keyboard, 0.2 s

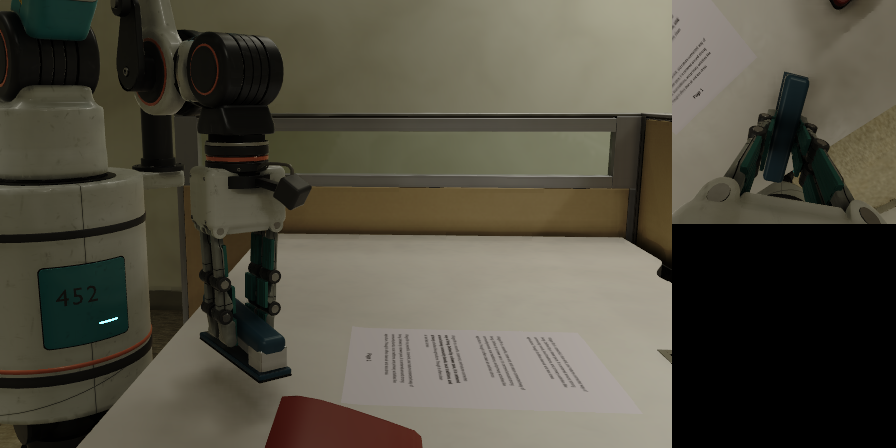R -100 227 681, -1 100 0, -84 0 -55, 29. Camera 306, 0 18 98, 100 0 0

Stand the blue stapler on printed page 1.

> d39 r1 w11 x29
